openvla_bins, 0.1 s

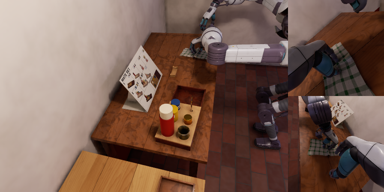R 560 -601 1772, 13 72 68, -85 44 -30, 70, tips 21 13 153, 30 103 154, 6 103 154. L 469 -393 1794, 13 72 68, 86 26 -43, 19, tips 21 -36 154, 30 -76 155, 6 -75 155. Base. Camera 1027, -13 -72 -69

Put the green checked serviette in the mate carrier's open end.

128 128 128 128 128 128 151 128 128 128 128 128 128 128 128 128 128 128 128 128 128 128 19 128 127 128 128 129 128 128 129 128 128 128 128
